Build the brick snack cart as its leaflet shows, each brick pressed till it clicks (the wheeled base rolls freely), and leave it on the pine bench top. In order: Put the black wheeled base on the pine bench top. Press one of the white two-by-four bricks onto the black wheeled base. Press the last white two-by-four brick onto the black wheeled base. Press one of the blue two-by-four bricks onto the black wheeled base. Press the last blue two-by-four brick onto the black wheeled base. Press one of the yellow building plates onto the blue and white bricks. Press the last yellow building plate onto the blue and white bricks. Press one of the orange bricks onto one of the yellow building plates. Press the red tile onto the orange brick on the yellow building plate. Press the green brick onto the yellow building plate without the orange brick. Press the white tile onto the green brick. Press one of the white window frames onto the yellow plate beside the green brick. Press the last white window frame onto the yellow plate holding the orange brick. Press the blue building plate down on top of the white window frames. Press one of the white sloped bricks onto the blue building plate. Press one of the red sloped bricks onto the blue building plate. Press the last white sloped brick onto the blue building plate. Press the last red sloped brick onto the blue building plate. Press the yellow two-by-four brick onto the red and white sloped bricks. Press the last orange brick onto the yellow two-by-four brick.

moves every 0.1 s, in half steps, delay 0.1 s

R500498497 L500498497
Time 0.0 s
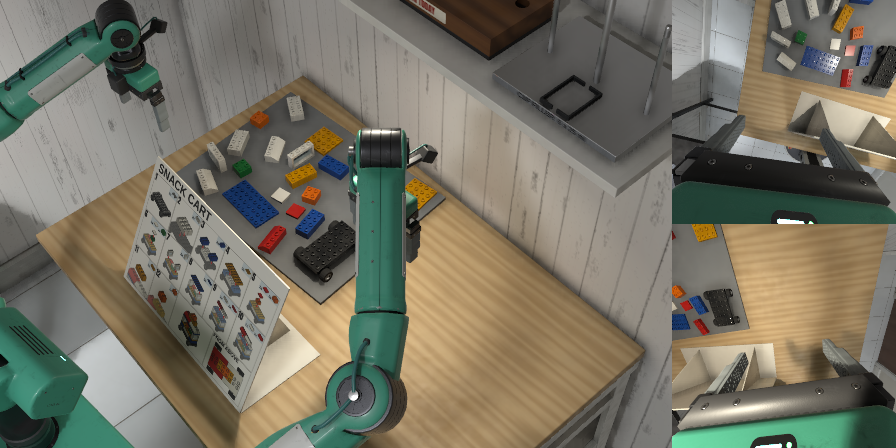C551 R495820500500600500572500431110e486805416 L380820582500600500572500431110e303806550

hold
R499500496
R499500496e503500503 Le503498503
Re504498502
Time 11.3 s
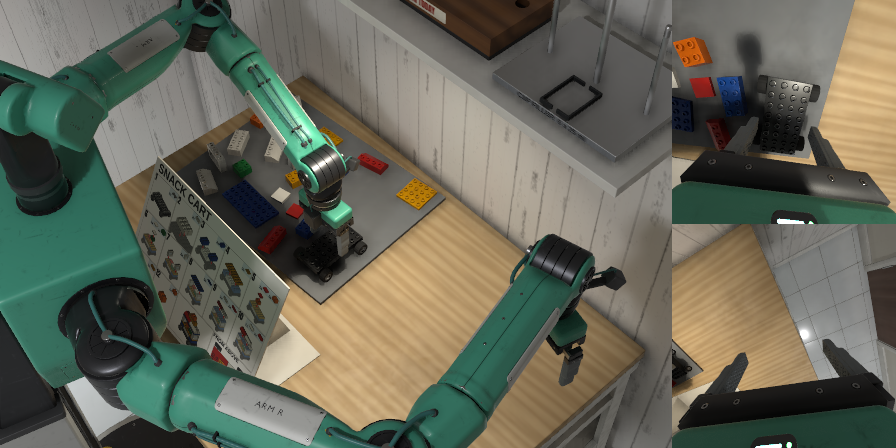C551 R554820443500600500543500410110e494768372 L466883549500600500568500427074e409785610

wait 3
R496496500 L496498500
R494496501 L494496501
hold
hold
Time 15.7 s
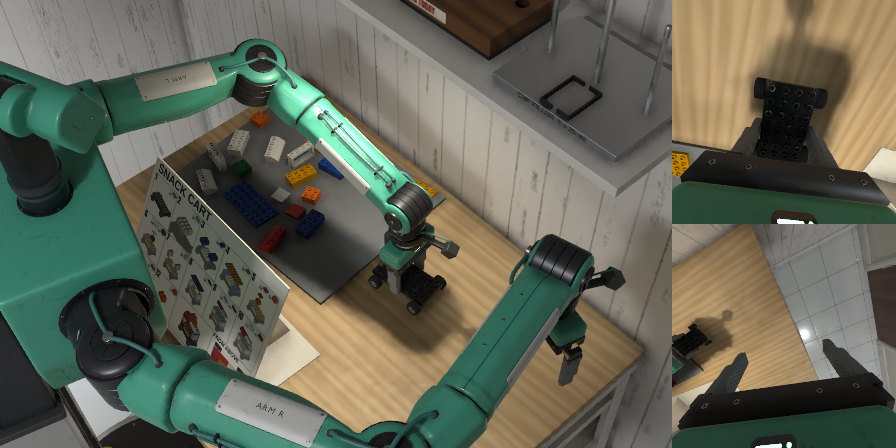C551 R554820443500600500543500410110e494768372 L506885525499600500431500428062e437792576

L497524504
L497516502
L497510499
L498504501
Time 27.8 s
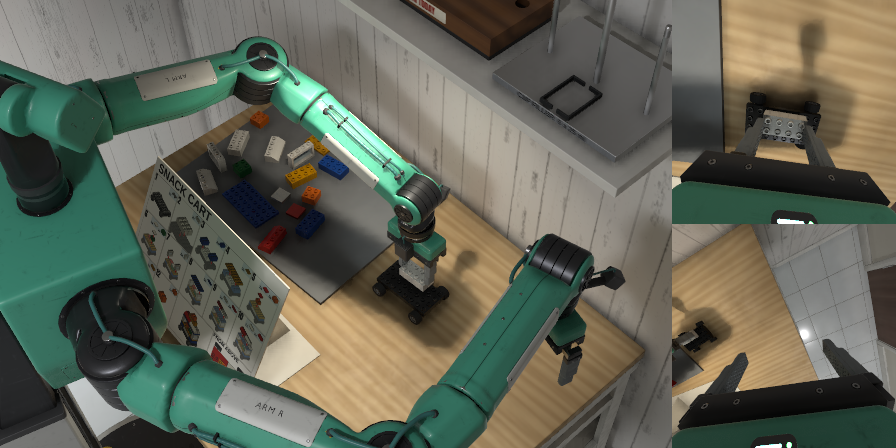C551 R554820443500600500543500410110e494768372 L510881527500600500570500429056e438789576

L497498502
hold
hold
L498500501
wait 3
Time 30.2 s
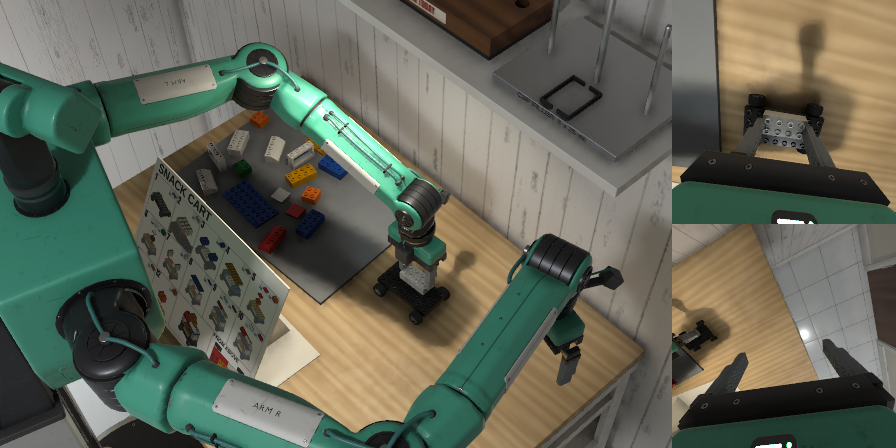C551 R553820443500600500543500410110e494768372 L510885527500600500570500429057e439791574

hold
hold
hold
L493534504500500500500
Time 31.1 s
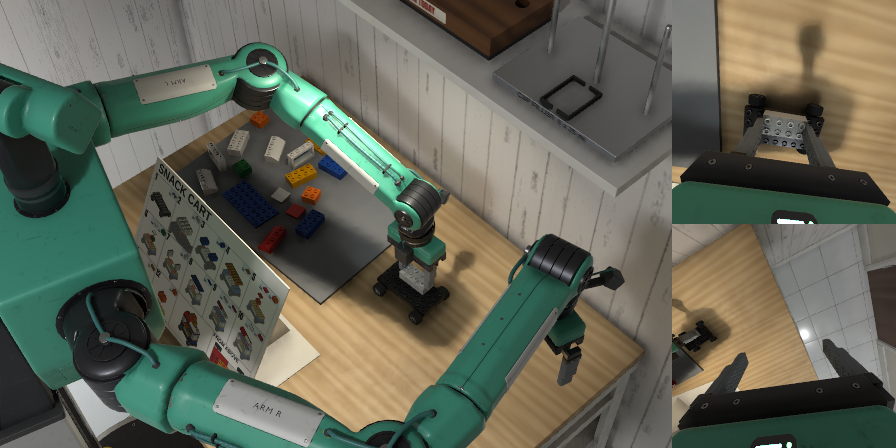C551 R554820443500600500543500410110e494768372 L509885527500600500570500429057e439791574

L497492502500500500515
L495492498500500500507
hold
hold
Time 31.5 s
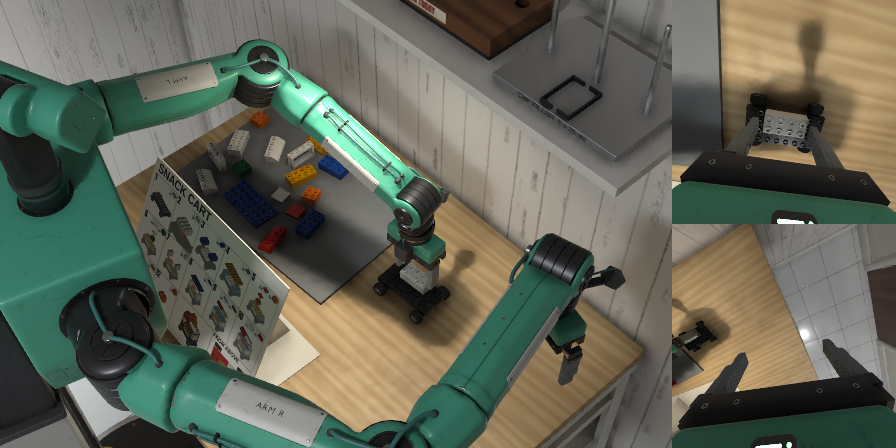C551 R554820443500600500543500410110e494768372 L509884527500600500570500429064e438790575

hold
hold
hold
hold
L498490501e505494493
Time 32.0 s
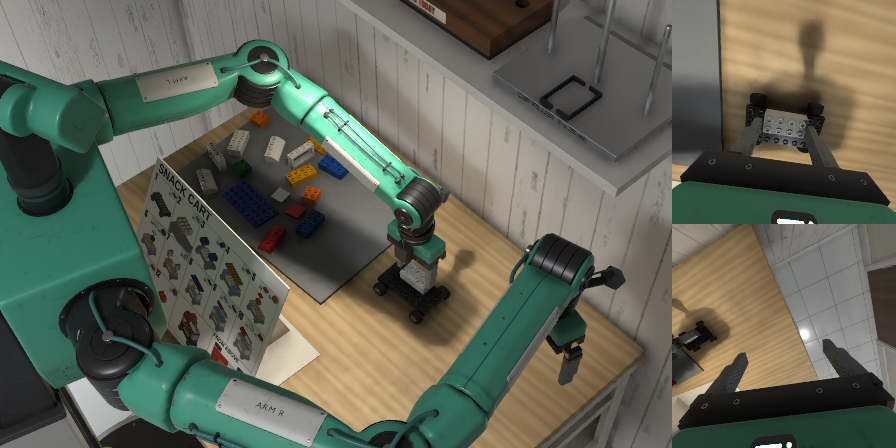C551 R554820443500600500543500410110e494768372 L509884527500600500570500429064e438790575

L497480502
L484470513500504500500
L470468528500508500503
L455468550500514500500
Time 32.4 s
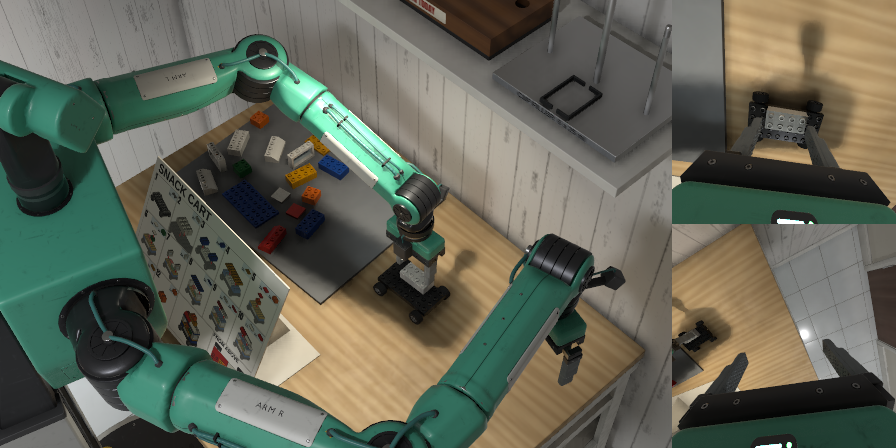C551 R554820443500600500543500410110e494768372 L508880528500600500569500428064e438787577

L439472568500518500496e457472572
L427476579500522500500e444468581
L419482581498524501500e439472580
L421488580498524501500
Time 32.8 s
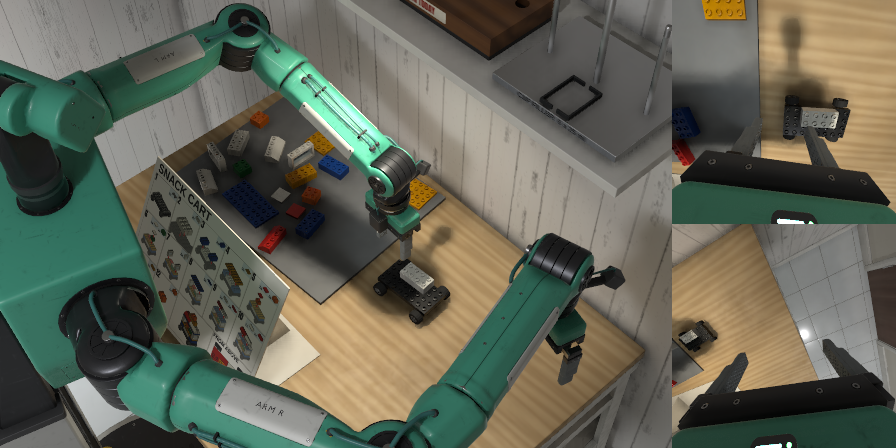C551 R554820444500600500543500410110e494768372 L497874541500600500560500420062e428780592

L422490582500522500500
L419492586501522502500
L419492586501524502500e423486563
L420494583501524502500e419486556
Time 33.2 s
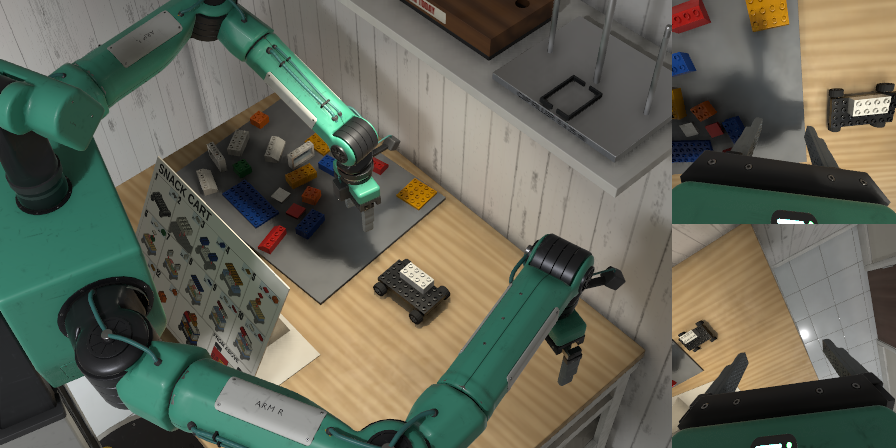C551 R554820443500600500543500410110e494768372 L480872558500600500545500411062e412776609

Re505500509 L422494582500524500500e416486551
L422494582500524500500e413490548
Re504504507 L420496583501524502500e411490542
L422498582501522502500
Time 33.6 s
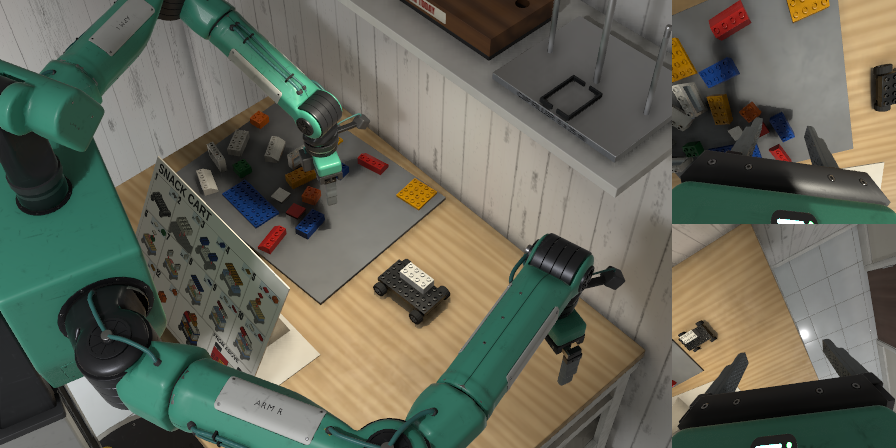C551 R554820444500600500543500410110e494767372 L463871576501600500528500404062e393773620

L421502580500522500500
L421500580500524500500
L419502584501524502500e404498521
L422504582501524502500e406506516
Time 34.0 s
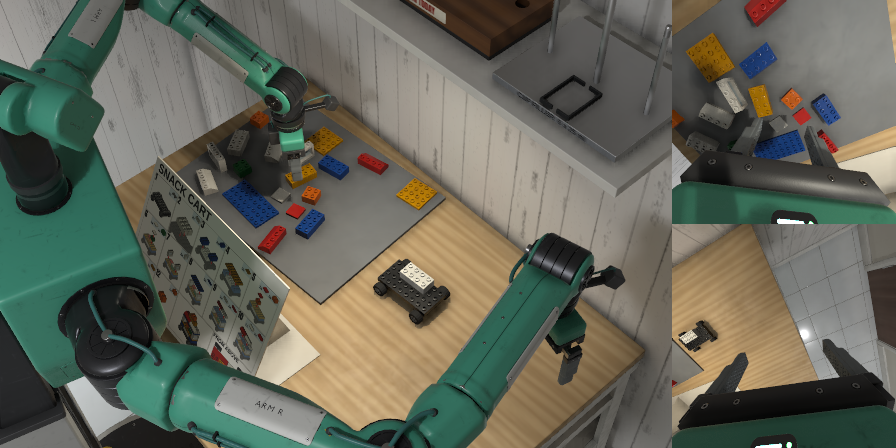C551 R554820444500600500543500410110e494768372 L446871593501600500511500401062e371772628

L424504581500524500500e403520510
L425508583500522500500
L424512586500522500500
L426512585501524502500
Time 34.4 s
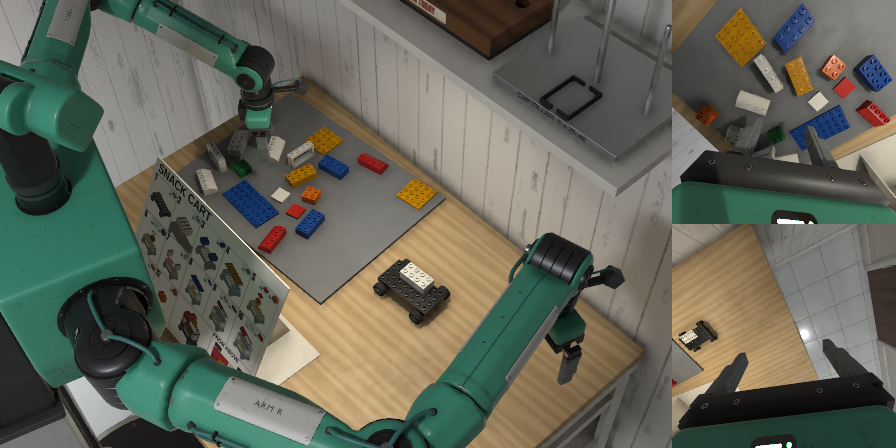C551 R554820444500600500543500410110e494768372 L430873611500600500493500400062e349775630

L425512578501522502500
L436518565500518500500
L452526549502514499500
L474532528
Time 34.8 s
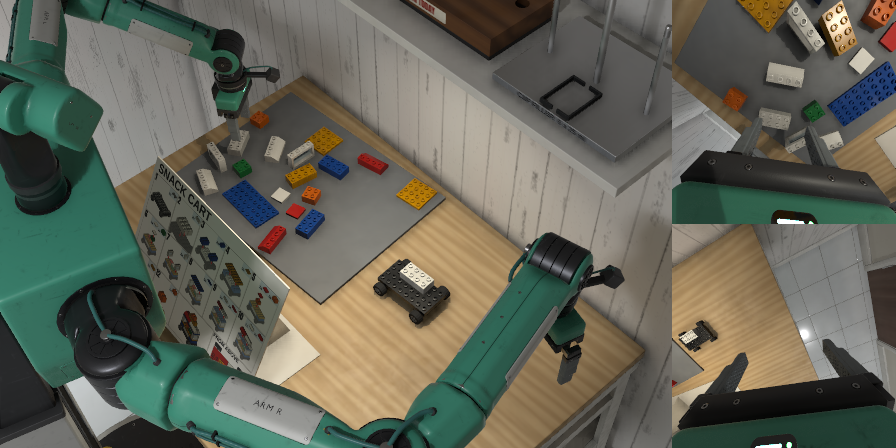C551 R554820444500600500543500410110e494768372 L415876628500600499477499403062e333777628

L490534508
L497524499
L499514498500502500500
hold
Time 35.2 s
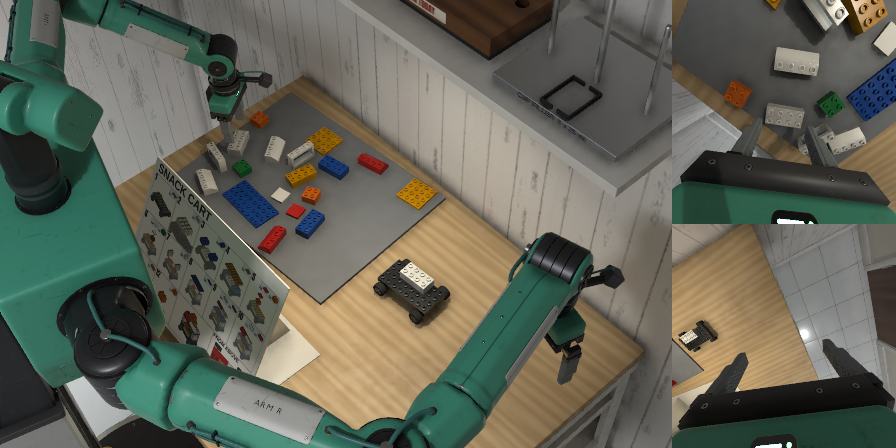C551 R554820444500600500543500410110e494768372 L411883631500600500474500403062e332778628

L497498499500500500500
hold
L499498498
hold
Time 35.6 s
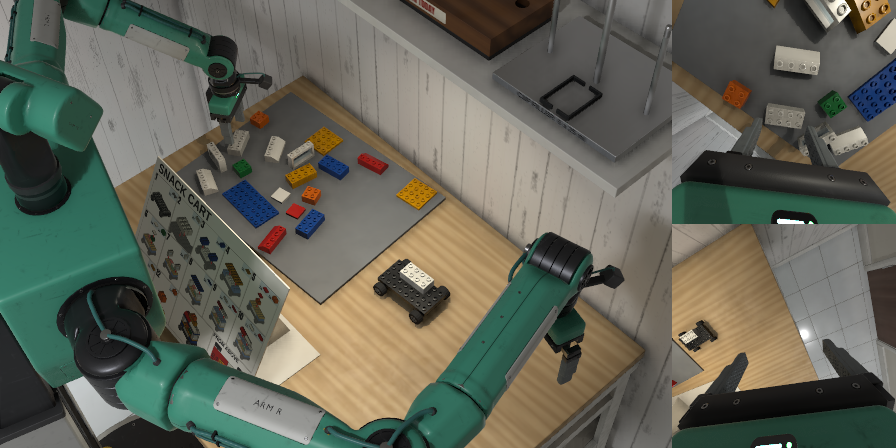C551 R554820444500600500543500410110e494768372 L411884631500600500474500403062e332778628

hold
L501498497
hold
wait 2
L500510496
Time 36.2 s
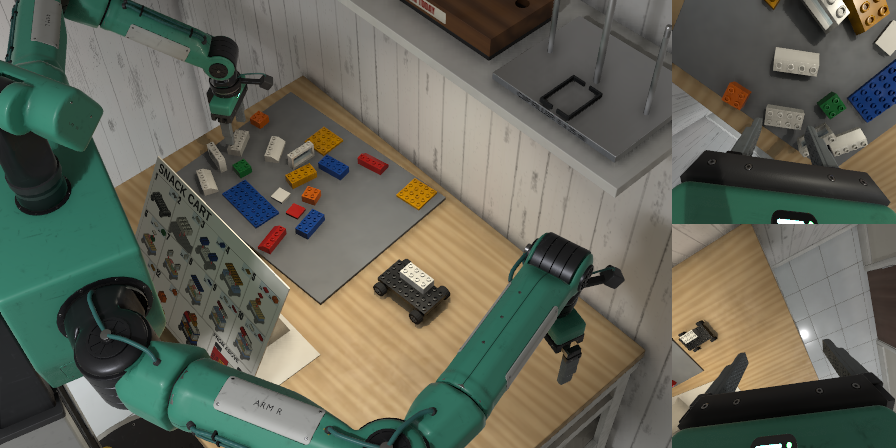C551 R554820444500600500543500410110e494768372 L412884631500600500474500404062e333778628

L502522495500498500500
L500526496
L499522498
L499514498
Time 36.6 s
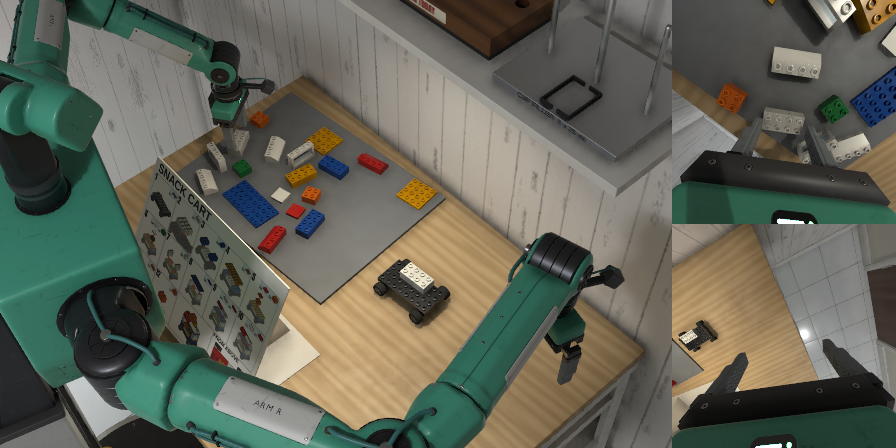C551 R554820444500600500543500410110e494768372 L412887631500600500475500403062e335779629

L499508498
L497504499
hold
L499498498
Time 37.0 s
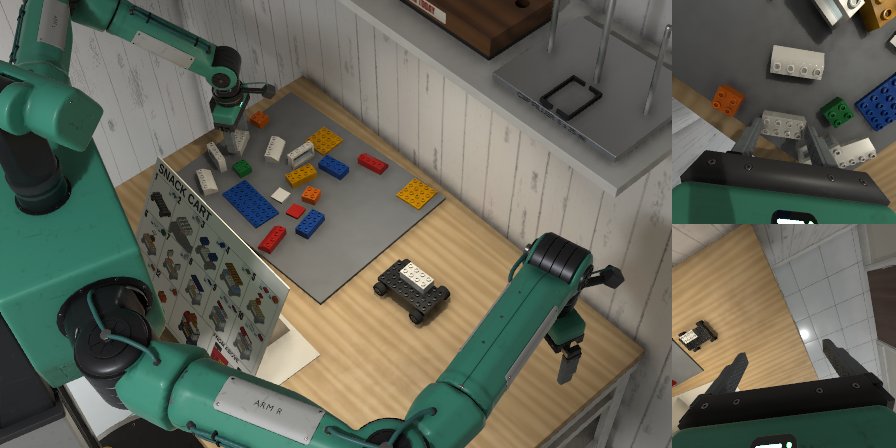C551 R554820444500600500543500410110e494768372 L412890631500600500475500403062e336780629

L499498498500500500460
L499498498500500500460
L499498498500500500460
L499496498500500500490
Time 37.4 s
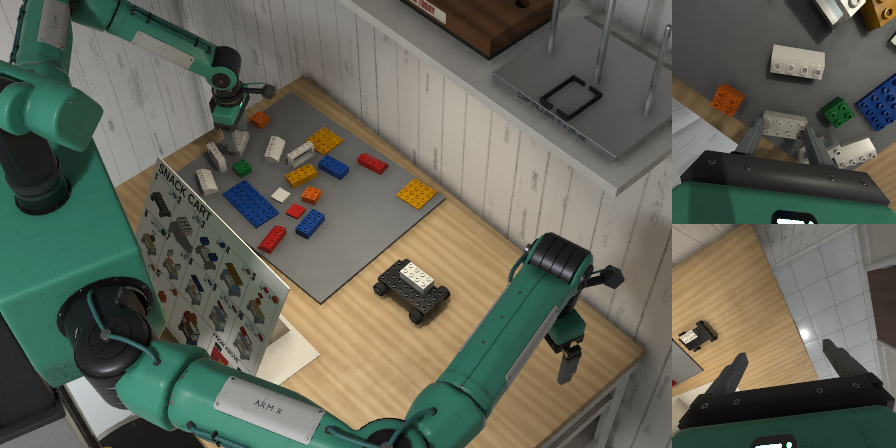C551 R554820444500600500543500410110e494768372 L412890631500600500475500403056e337780629

L499496498500500500490
L499498498502500499490
hold
L497498499500500500500
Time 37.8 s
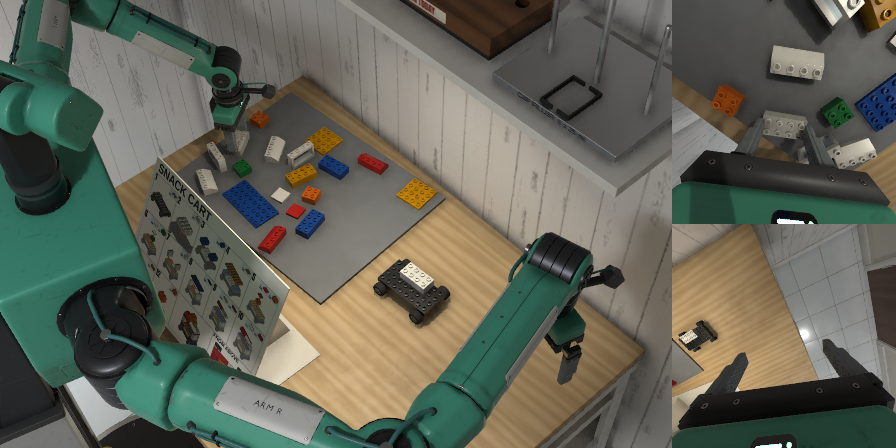C551 R554820444500600500543500410110e494768372 L412890631500600500475500403056e336780629

hold
hold
hold
L502478492500498500500
L511456483500496500500
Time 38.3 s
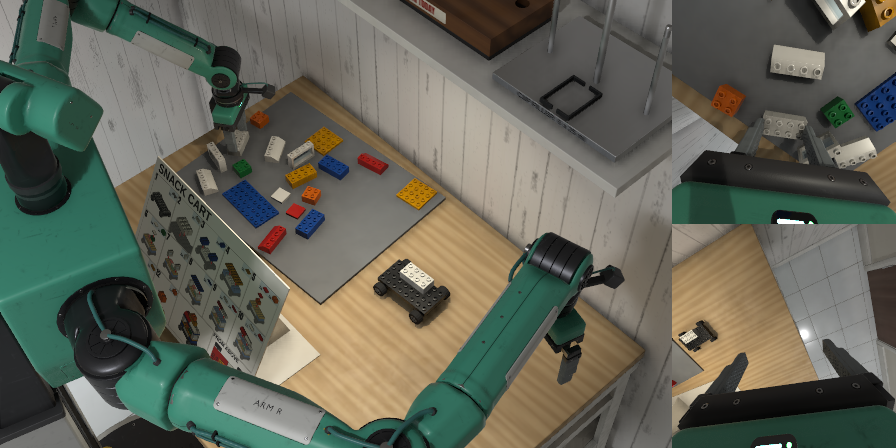C551 R554820444500600500543500410110e494768372 L412890631500600500475500403056e336780629

L526446465500492500500
L541446445500486500500
L556452432500482500500
L567458426500480500500
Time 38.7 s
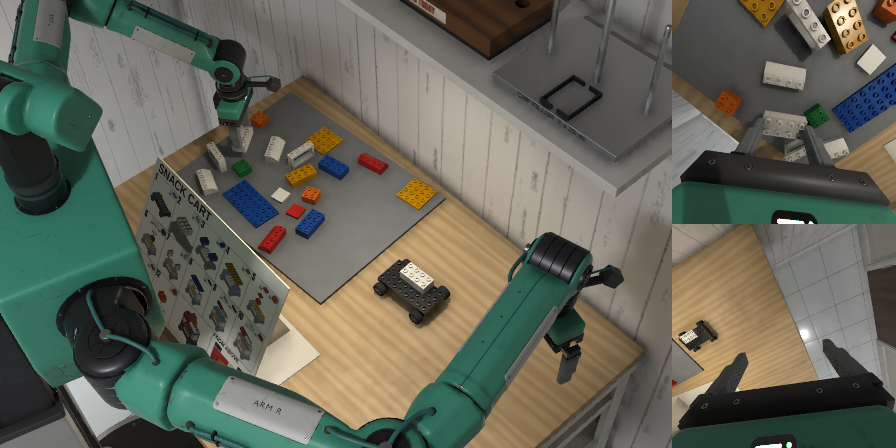C551 R554820444500600500543500410110e494768372 L419879622500600500483500402056e339778629

L568466425500480500500e578490505
L569470423500478500500
L567474419500478500500
L564480414500478500500
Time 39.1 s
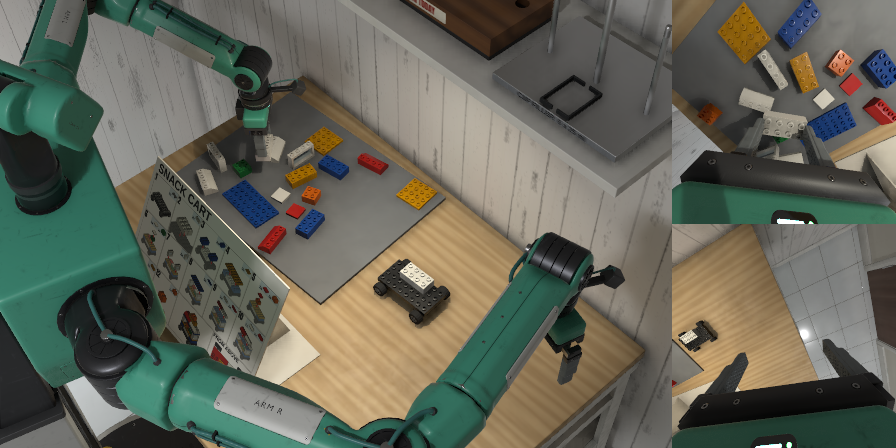C551 R554820444500600500543500410110e494768372 L434872606500600500498500400056e355777630

L564484414499478498500e594498489
L565488416499478498500
L567488415499478498500
L567490415500478500500
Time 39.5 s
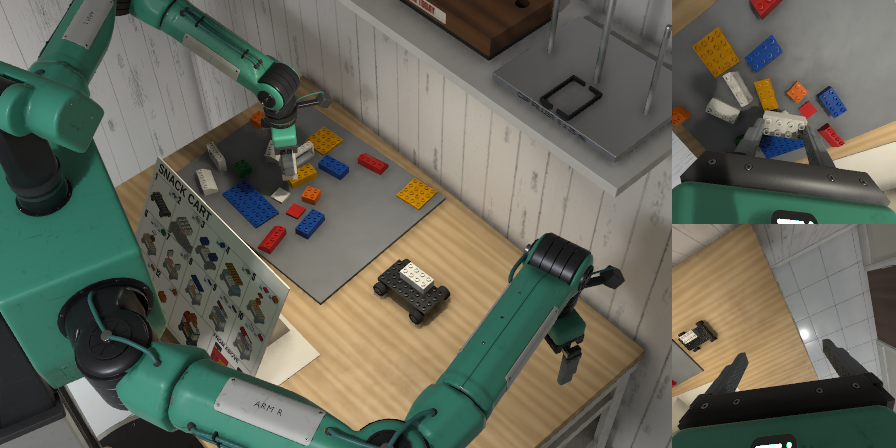C551 R554820444500600500543500410110e494769372 L447869591500600500513500401056e370776628

L565490416500478500500e599502468
Re503498505 L563492415499478498500
L565494416499478498500
L567498415499478498500
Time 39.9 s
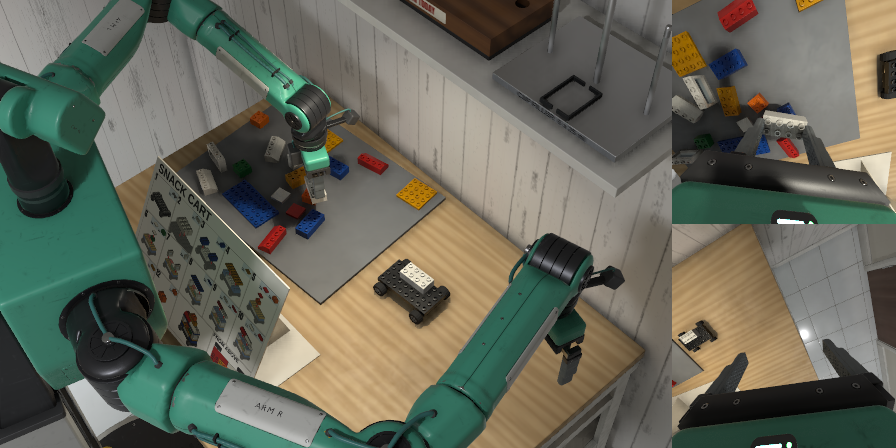C551 R554820444500600500543500410110e494769372 L461868573500600500529500404056e391777621

L567504415500478500500
L568502417500478500500
L565504416499478498500
L563506415499478498500
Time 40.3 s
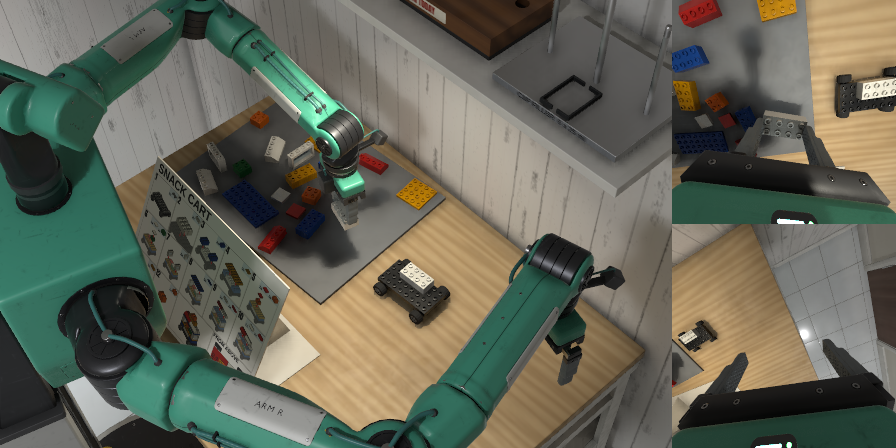C551 R554820444500600500543500410110e494768372 L477868555499600500545501411056e410780610

L562504418499478498500e576518426
L560504419499478498500e570510425
L562504418499478498500
L560508419499480498500
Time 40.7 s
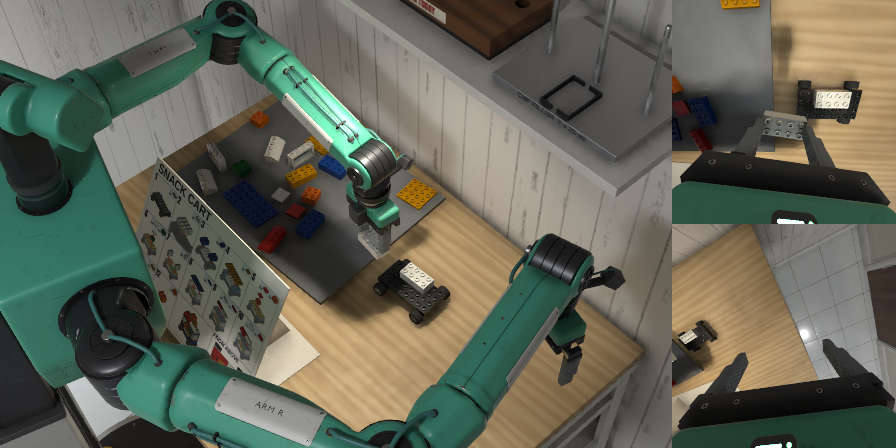C551 R554820443500600500543500410110e494768372 L493870534499600500561500421056e429784591

L555516431502482499500
L546524447501486497500
L523532471499492498500
L503536494
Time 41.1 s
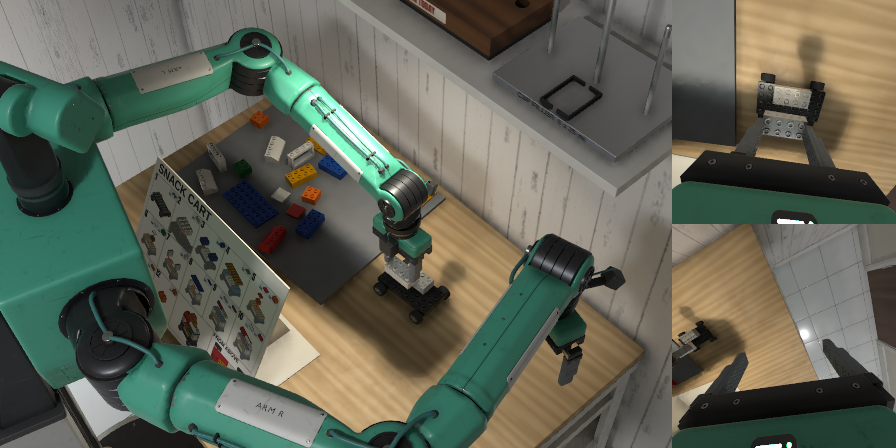C551 R554820443500600500543500410110e494768372 L504873521499600500569501428056e436789579

L496532505e503516489
L496522505
L497512502
L497508502
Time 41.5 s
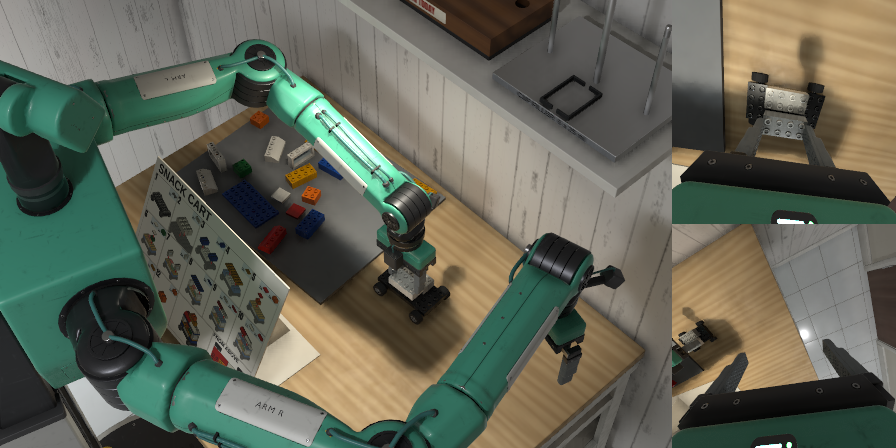C551 R554820444500600500543500410110e494768372 L504881521500600500570500429056e437792577

hold
hold
hold
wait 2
L495496503
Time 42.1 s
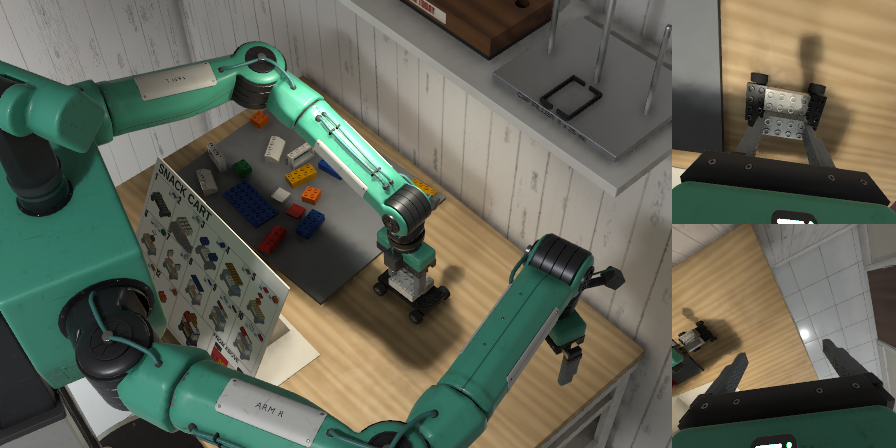C551 R554820443500600500543500410110e494768372 L504881521500600500570500429056e437793577

hold
hold
hold
L498500501
L496502500
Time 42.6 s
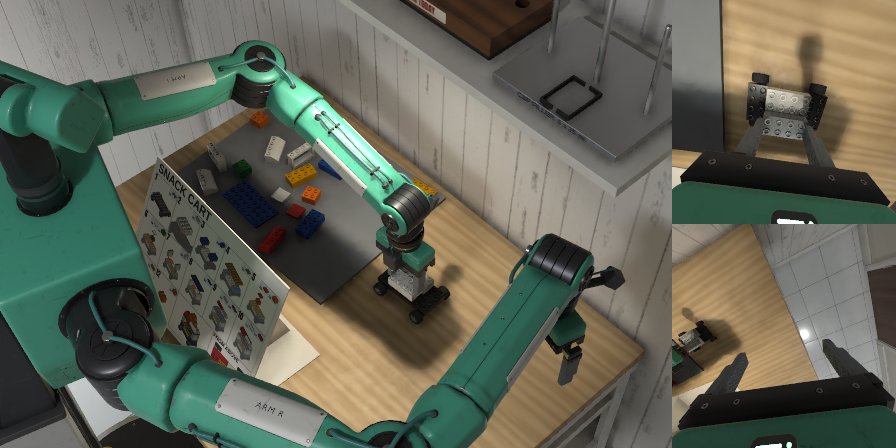C551 R554820443500600500543500410110e494768372 L504881521500600500570500429056e437793577

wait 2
L498498501
hold
L498498501
L497500504
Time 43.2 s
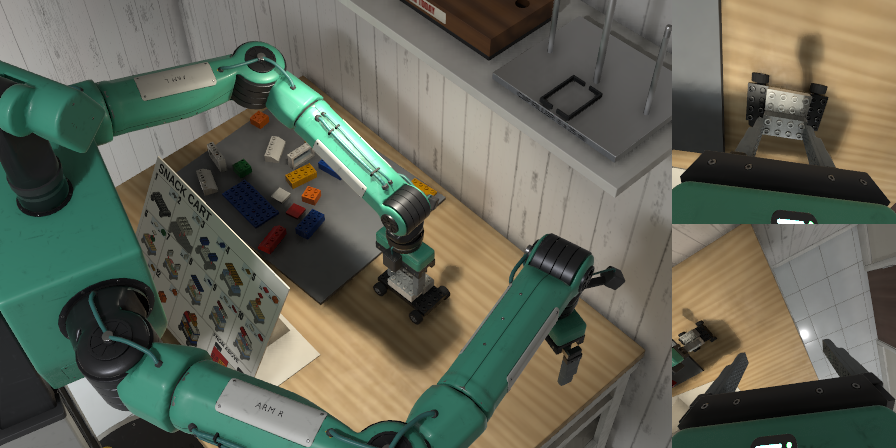C551 R554820443500600500543500410110e494768372 L504882521500600500570500429056e437793577

L498504505
L500506504
L499508503
L498506501
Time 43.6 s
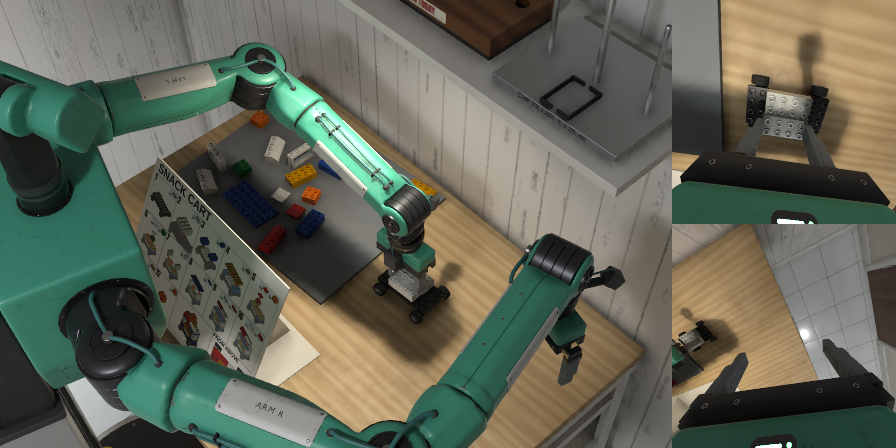C551 R554820443500600500543500410110e494768372 L504883522500600500570500429056e437794577

L496504500
hold
hold
L497512499500500500507
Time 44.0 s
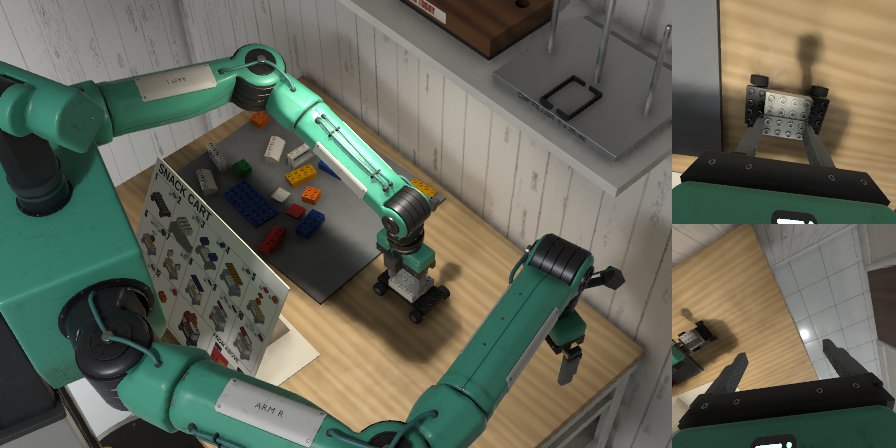C551 R554820443500600500543500410110e494768372 L504884522500600500570500429056e437794577

L497522499
L496532500
L494540501
L494536501
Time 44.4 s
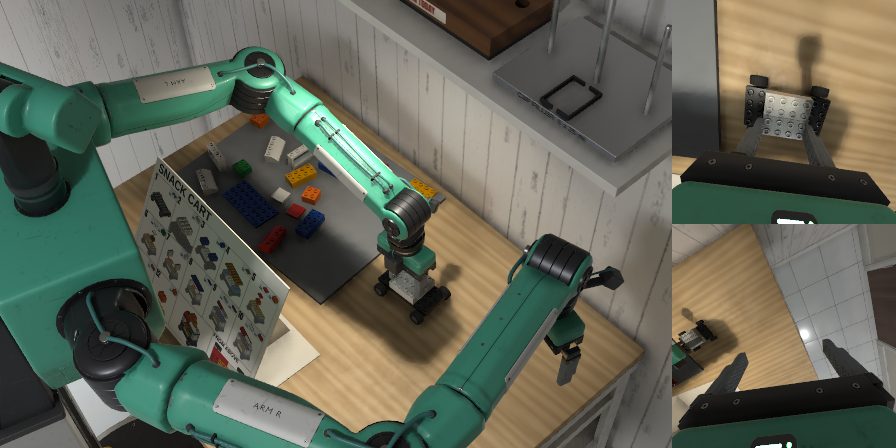C551 R553820443500600500543500410110e494768372 L505885521500600500570500429057e437795576

hold
hold
hold
L490518503500500500490
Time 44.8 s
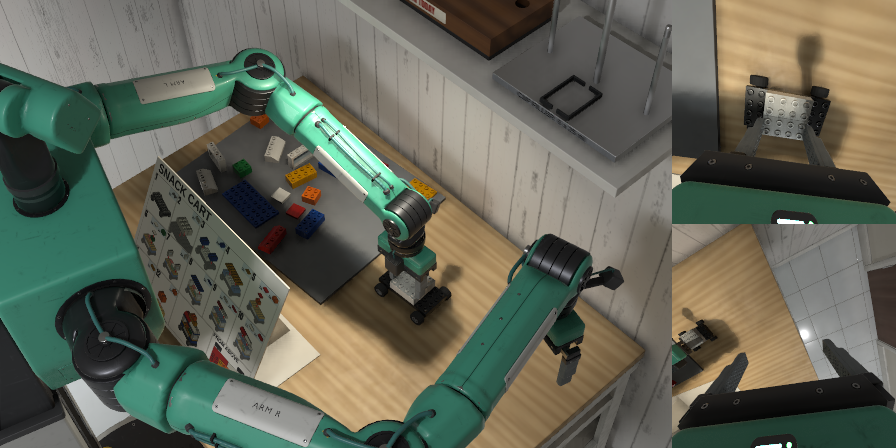C551 R553820443500600500543500410110e494768372 L505885521500600500570500429057e437796576

L490502503
L492498502
L493498499498500501514
L495498498500500500507
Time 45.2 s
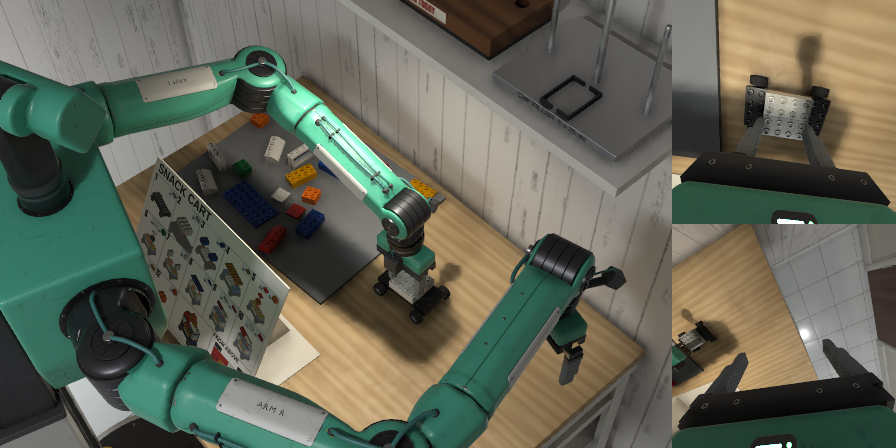C551 R554820444500600500543500410110e494769372 L504884522500600500570500429069e436795577

L496498500
hold
hold
hold
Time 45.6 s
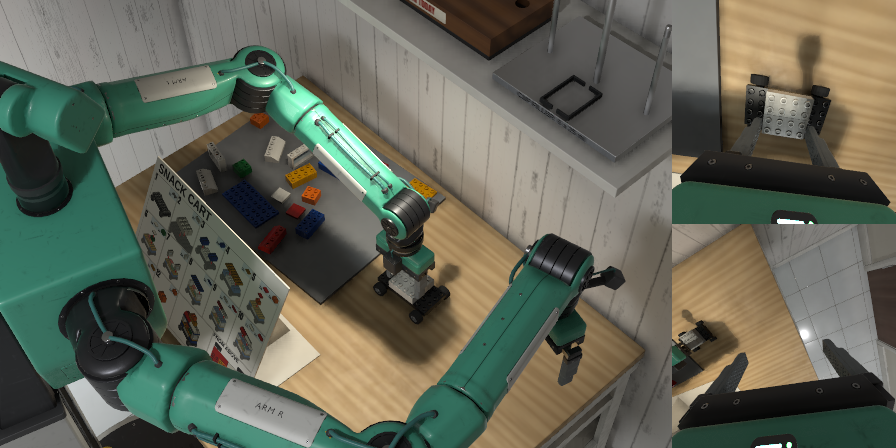C551 R554820443500600500543500410110e494768372 L504884522500600500570500429064e436795577

hold
L496490500
L494478501500502500500e503486501
L487466510500508500500e498476513
L473458522500518500503e486470533
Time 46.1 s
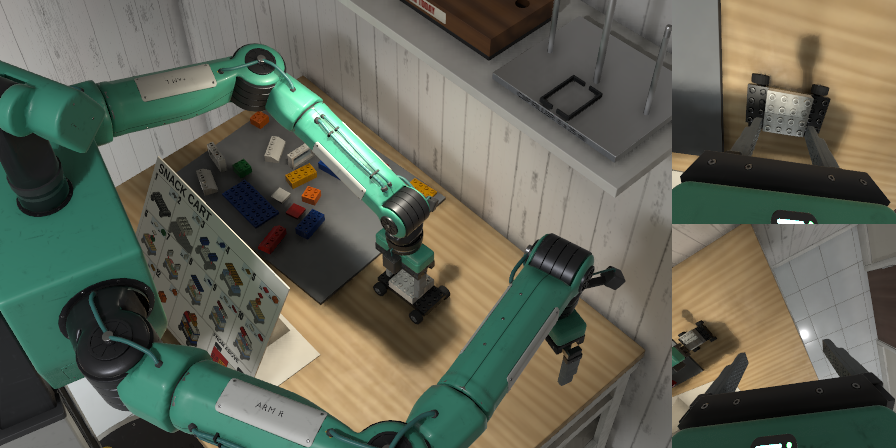C551 R554820443500600500543500410110e494768372 L504882522500600500570500429064e436794578

L453460542500534500500e471474555
L434468562500550500496e456474573
L424476574498560501500e447474577
L421482580498564501500e440478577
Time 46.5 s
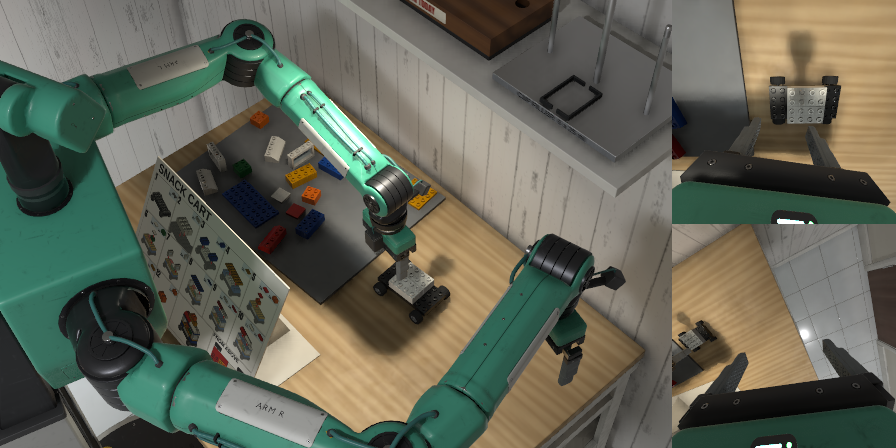C551 R554820443500600500543500410110e494768372 L495875530500600500551500414063e430787589

L421488580501566502500e435480573
L421496580501566502500e430486568
L420500579500564500500e427488563
L418504580500564500500e425488558
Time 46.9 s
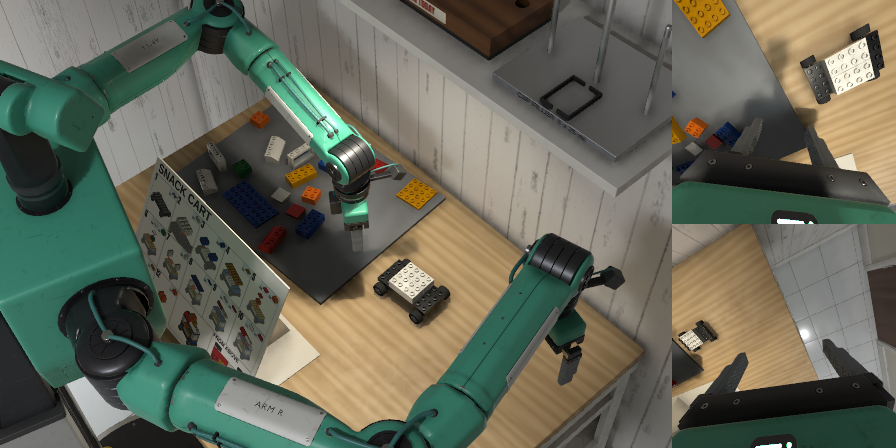C551 R554820443500600500543500410110e494768372 L478872546500600500505500400063e415782606

L415510582501566502500e419490556
L421518576500562500500e420498549
L432528563500552500500e434504537
L450532546501538502500e457506522
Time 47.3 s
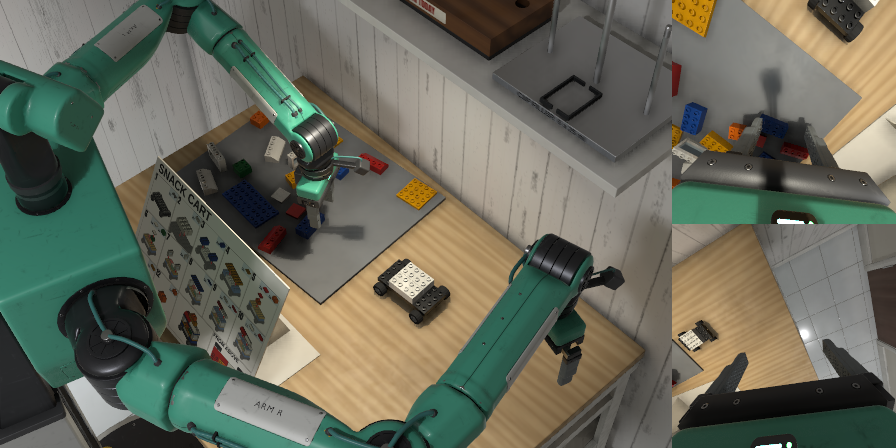C551 R554820443500600500543500410110e494769372 L461875563500600500459500409063e397780618

L471536523501522502500e485516506
L490534506e502516499
L497524499
L500512500
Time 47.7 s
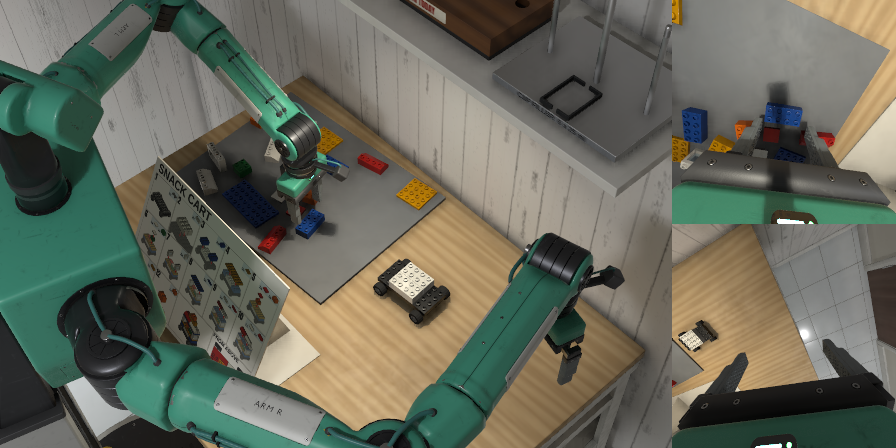C551 R554820444500600500543500410110e494769372 L454882569500600500442500418063e391782621

hold
L497500499
hold
hold
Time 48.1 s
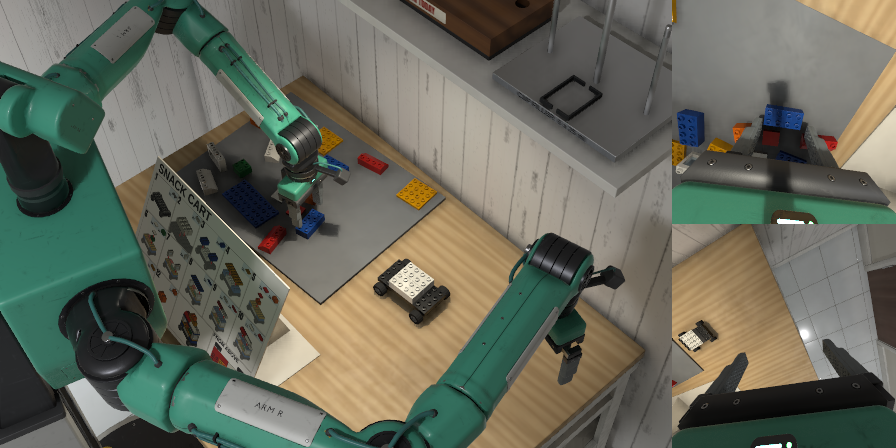C551 R554820444500600500543500410110e494769372 L454884569500600500443500418063e392783621

hold
hold
L497500499
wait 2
L500500500
hold
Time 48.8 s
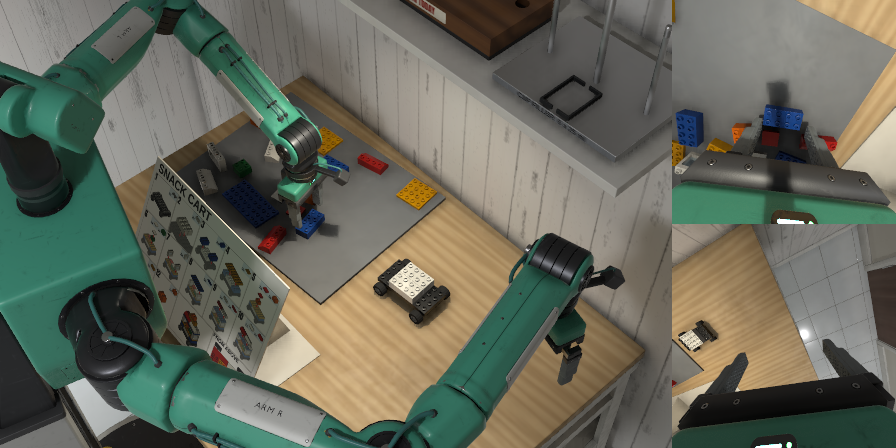C551 R554820444500600500543500410110e494769372 L454884569500600500443500418063e392783620

hold
L498508501
L498520501
L498526501
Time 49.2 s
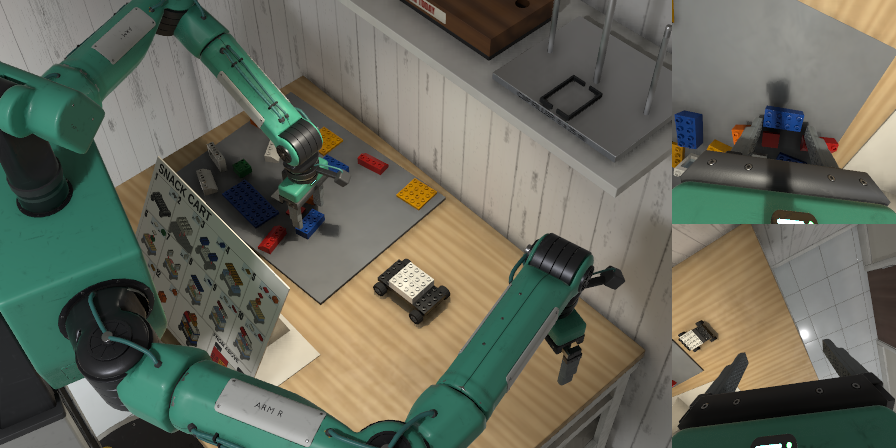C551 R554820444500600500543500410110e494769372 L455886569500600500443500418063e393784620

L500522500
L500514500
L500508500
hold
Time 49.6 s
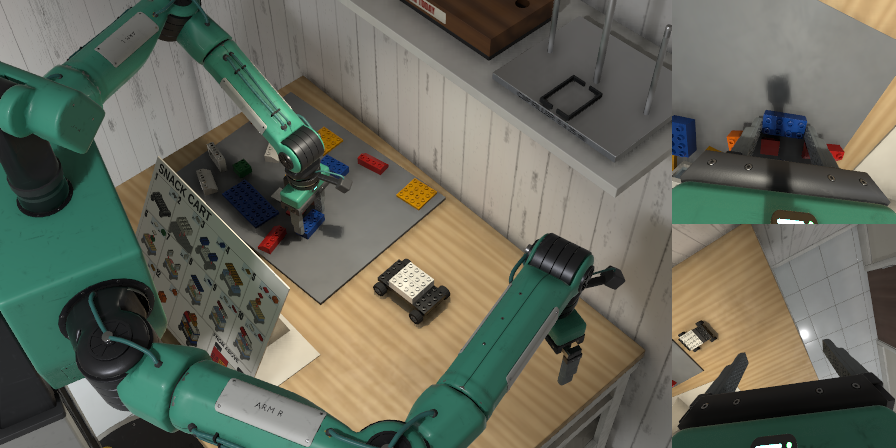C551 R554820444500600500543500410110e494769372 L455890569500600500443500418063e394786619

L497500499
L497498499500498500460
L497498499500498500460
L498500501500500500460
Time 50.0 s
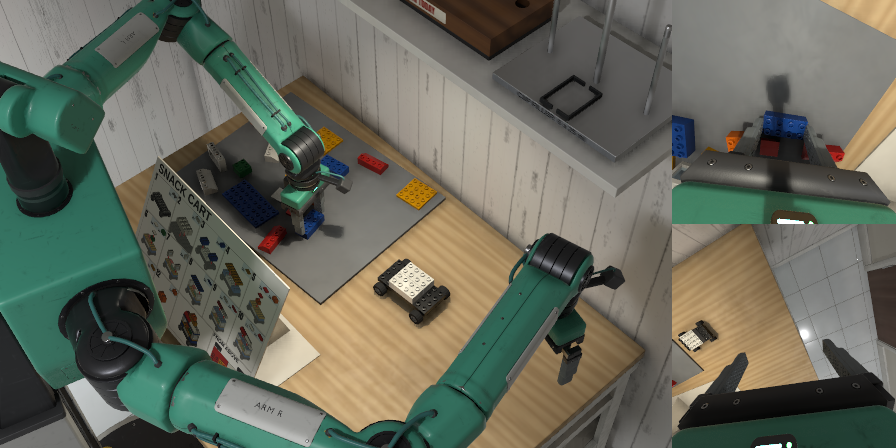C551 R554820444500600500543500410110e494769372 L455890569500600500444500417057e394787619

L498500501500502500490
L498500501500500500490
L497500499500500500490
hold
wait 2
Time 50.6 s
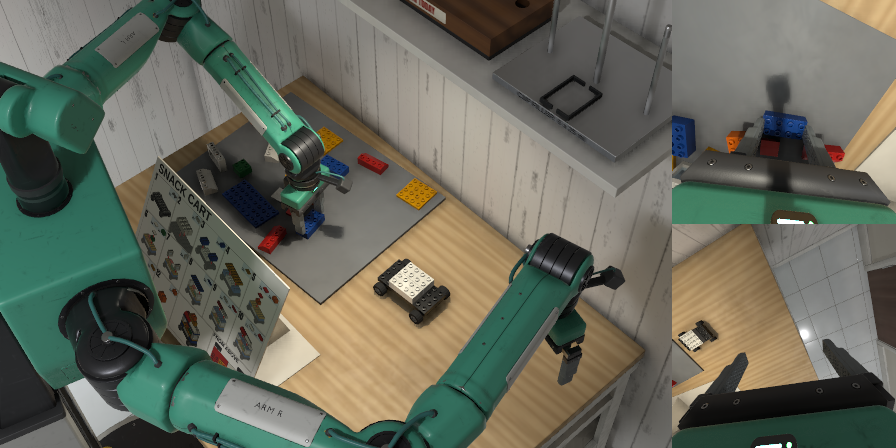C551 R554820444500600500543500410110e494769372 L455890569500600500443500418056e394787619

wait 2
L503480494
L510460485500502500500
L531450474500504500500e531478485
L548452462500506500500e546478477
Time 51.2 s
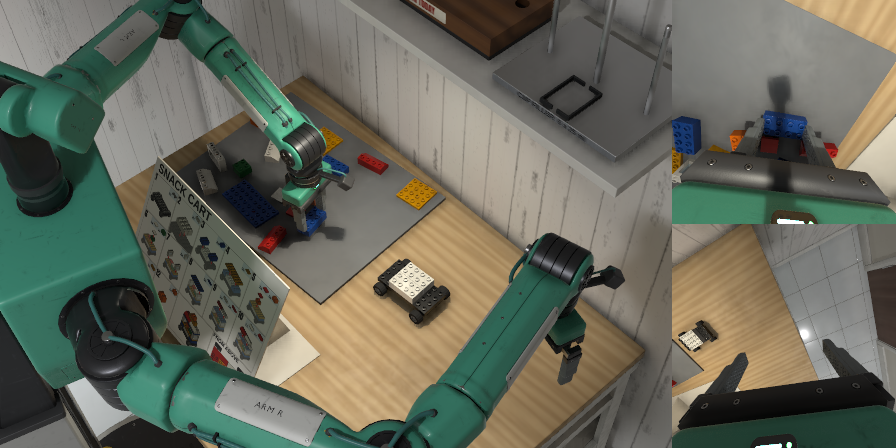C551 R554820444500600500543500410110e494769372 L458884566500600500442500419056e396784618

L562454452500508500500e559482467
L563462445500508500500e565492460
L570464441500510500500e570492452
L568468442499510498500e568496449
